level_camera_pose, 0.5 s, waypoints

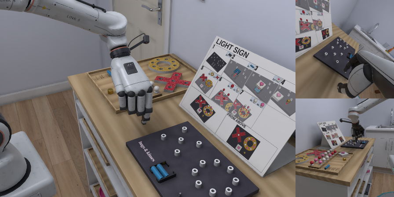R -27 555 762, 1 100 -1, 47 -1 -88, 29, tips 21 31 176, 21 102 178, 9 62 106, -14 57 94, -30 55 85. Base. Camera 639, 0 54 84, 100 0 0
R493639441501600499547499412029t500500500i500500500m500500500r500500500l500500500 B500500500

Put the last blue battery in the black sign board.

R477639486500600500548500412029
